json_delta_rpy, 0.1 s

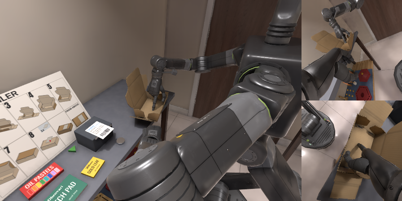R 449 -139 837, -3 -51 -86, 5 86 -51, 4, tips 56 74 94, 28 146 94, 5 40 64, -10 37 59, -24 37 54. L 313 173 814, 14 -33 -93, -39 85 -36, 42, tips 15 -18 124, 21 -76 125, 4 -75 125, -12 -76 122, -28 -78 109. Base. Camera 98 631 1364, 40 -74 -55, -88 -48 1

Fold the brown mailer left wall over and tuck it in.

{"right": {"position": {"x": -0.4, "y": 0.0, "z": 0.2}, "grip": 0.01, "thumb": {"thumb_x": 1.1, "thumb_y": 0.1, "thumb_z": -1.2}, "index": {"index_x": -0.5, "index_y": -1.0, "index_z": 0.6}}, "left": {"position": {"x": 1.4, "y": 1.7, "z": 2.4}, "rotation": {"roll": -0.4, "pitch": -0.3, "yaw": -1.3}}}
